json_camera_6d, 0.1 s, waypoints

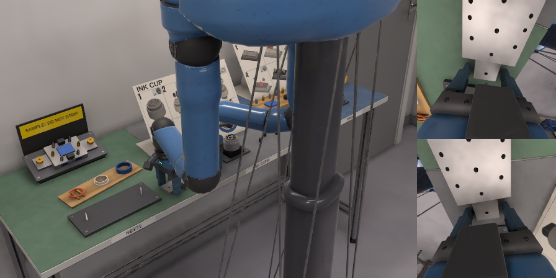R 8 88 1765, 5 87 50, -69 -33 64, 70. L -133 161 1650, 5 87 50, 69 33 -64, 70. Base. Camera 968, -5 -87 -50
{"right": {"position": [0.008, 0.088, 1.765], "rotation": [-0.720, 0.377, -0.583, -0.692, -0.326, 0.644], "gripper": 0.070}, "left": {"position": [-0.133, 0.161, 1.650], "rotation": [0.717, -0.378, 0.585, 0.695, 0.327, -0.640], "gripper": 0.070}, "base": [0.000, 0.000, 0.000]}

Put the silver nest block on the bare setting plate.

{"right": {"position": [0.008, 0.088, 1.765], "rotation": [-0.726, 0.374, -0.577, -0.686, -0.331, 0.648], "gripper": 0.030}, "left": {"position": [-0.133, 0.161, 1.650], "rotation": [0.720, -0.377, 0.582, 0.692, 0.328, -0.643], "gripper": 0.024}, "base": [0.000, 0.000, 0.000]}
